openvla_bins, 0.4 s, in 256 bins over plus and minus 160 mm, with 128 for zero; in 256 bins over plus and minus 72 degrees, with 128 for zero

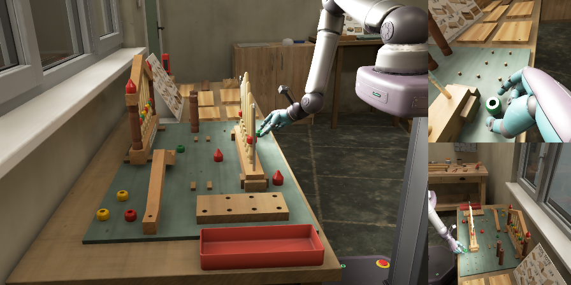R 185 -43 1451, -68 69 24, -2 -35 94, 27, tips 15 17 124, 15 76 125, 7 43 74, -10 40 66, -22 39 59. Base. Camera 510, -3 -94 -35

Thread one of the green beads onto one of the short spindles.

126 130 129 128 128 128 69 128 130 128 128 126 128 128 128 128 128 128 128 128 128 128 128 128 128
